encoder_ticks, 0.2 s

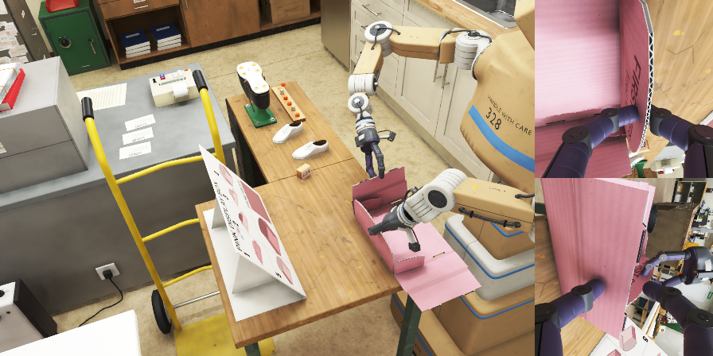R joints 86 61 -105 113 -17 18 61, 401 -134 125, 18 86 -48, 0 48 87, 38, tips 0 -27 147, 0 27 147. L joints 95 17 -100 82 -51 11 -20, 472 25 90, 11 -51 -86, 99 4 10, 0, tips 0 21 144, 0 8 139. Torso joints 455. Base. Camera 930 716 1026, -17 -73 -67, -94 31 -10
3024,2737,856,3329,1851,2253,2745,38,0,-27,147,0,27,147,3133,2246,910,2983,1472,2169,1816,0,0,21,144,0,8,139,455,0,0,2048

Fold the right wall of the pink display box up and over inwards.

2959,2706,871,3316,1933,2246,2741,36,0,-26,146,0,27,147,3125,2241,905,2975,1472,2172,1813,0,0,-3,134,0,31,122,454,0,0,2048
